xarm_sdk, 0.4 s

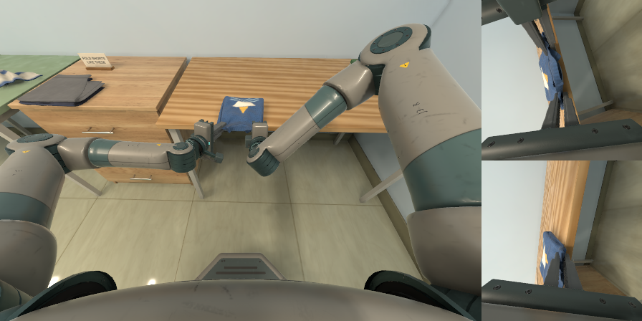R 646 -61 9, 94 0 -33, -33 0 -94, 10. L 648 74 9, 89 -35 -30, -28 11 -95, 9. Base. Head 0 52. Camera 130 1 440, 62 0 -79, 0 -100 0
right.set_servo_cartesian([645.6, -60.6, 8.8, -109.5, 0.1, -90.0])
right.set_gripper_position(67)
left.set_servo_cartesian([647.7, 74.3, 8.8, -107.6, 0.1, -111.8])
left.set_gripper_position(59)
base.move(0.0, 0.0, 0.0)
head.move(-0.1, 51.6)

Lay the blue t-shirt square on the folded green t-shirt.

right.set_servo_cartesian([647.0, -60.1, 15.6, -111.3, 0.1, -90.0])
right.set_gripper_position(34)
left.set_servo_cartesian([649.4, 74.8, 17.1, -109.0, 0.1, -111.8])
left.set_gripper_position(28)
base.move(0.1, 0.0, 0.0)
